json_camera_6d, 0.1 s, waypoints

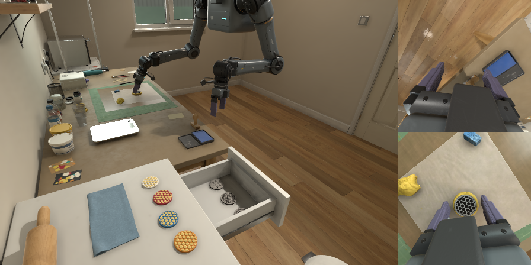R -451 -308 1590, -42 79 45, -1 -50 86, 75. L 97 -115 1136, -5 87 49, -49 41 -77, 94. Base. Camera 572, 1 -86 -50
{"right": {"position": [-0.451, -0.308, 1.590], "rotation": [-0.908, -0.358, -0.218, -0.009, -0.503, 0.864], "gripper": 0.075}, "left": {"position": [0.097, -0.115, 1.136], "rotation": [0.871, 0.278, -0.404, -0.488, 0.408, -0.771], "gripper": 0.094}, "base": [0.000, 0.000, 0.000]}

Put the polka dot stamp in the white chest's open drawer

{"right": {"position": [-0.452, -0.305, 1.592], "rotation": [-0.907, -0.359, -0.219, -0.010, -0.502, 0.865], "gripper": 0.075}, "left": {"position": [0.097, -0.115, 1.136], "rotation": [0.871, 0.278, -0.404, -0.488, 0.408, -0.771], "gripper": 0.094}, "base": [0.000, 0.000, 0.000]}
